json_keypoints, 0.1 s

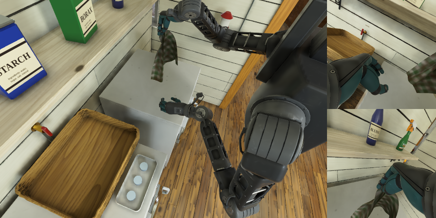R 585 -107 431, 22 10 -97, 83 -54 13, 0, tips 8 51 121, 21 49 125, 5 64 126, -12 49 121. L 418 38 184, 65 -58 -50, -66 -75 1, 36, tips 15 -21 124, 21 -72 125, 4 -72 125, -12 -73 122. Base. Camera 188 552 860, 26 -53 -80, -83 -54 9
{"right": {"points": [558.7, -118.7, 546.9, 577.0, -101.2, 429.2, 593.6, -112.0, 431.9], "thumb": [7.9, 50.5, 120.8], "index": [21.4, 49.2, 125.3], "middle": [4.7, 64.5, 125.8], "ring": [-12.1, 49.0, 121.0]}, "left": {"points": [340.9, 106.9, 244.4, 399.9, 16.7, 184.6, 436.9, 58.4, 184.2], "thumb": [15.4, -21.4, 123.9], "index": [21.0, -72.0, 125.2], "middle": [4.1, -72.3, 124.9], "ring": [-12.4, -73.0, 121.7]}, "base": [0.0, 0.0, 0.000]}

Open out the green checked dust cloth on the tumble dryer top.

{"right": {"points": [558.7, -118.7, 547.0, 577.0, -101.2, 429.3, 593.6, -112.0, 432.0], "thumb": [18.4, 75.6, 106.9], "index": [18.7, 28.6, 114.8], "middle": [4.9, 52.3, 120.8], "ring": [-12.2, 49.9, 121.4]}, "left": {"points": [341.0, 106.9, 244.4, 399.8, 16.6, 184.6, 437.1, 58.5, 184.2], "thumb": [15.1, -21.0, 123.8], "index": [21.0, -72.1, 125.3], "middle": [4.1, -72.1, 124.9], "ring": [-12.5, -73.6, 121.7]}, "base": [0.1, 0.0, 0.000]}
